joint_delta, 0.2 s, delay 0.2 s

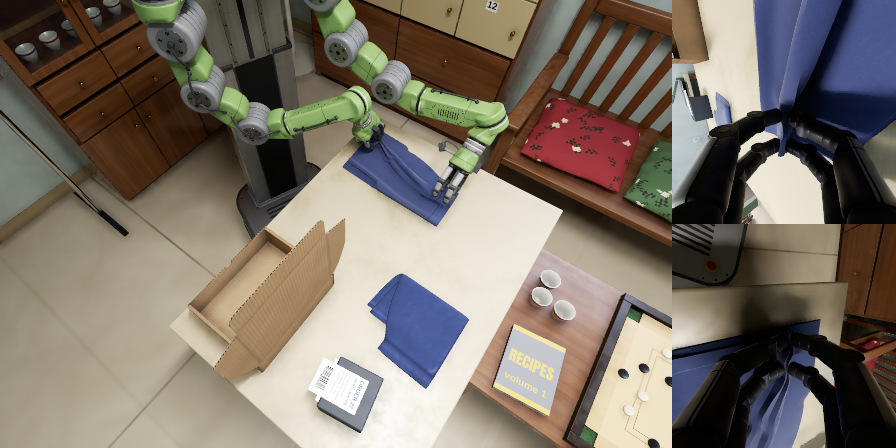R joints -56 2 27 84 160 120 89, 272 252 28, -16 40 -90, -33 84 43, 1, tips 17 -2 146, 18 15 146, -18 11 147, -18 -7 146. L joints 32 21 28 46 93 -128 -49, 582 300 40, 25 -69 -68, -23 64 -73, 0, tips 18 7 146, 18 -9 146, -18 -9 146, -18 8 145. Torso joints 658. Base. Camera 1013 -285 995, -46 24 -86, 49 87 -2

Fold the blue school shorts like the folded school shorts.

R500500500500501500500499t501526483i500462476m500461474r500537474 L504496518500512479522529t500515501i500487500m500485500r500514501 B500500500
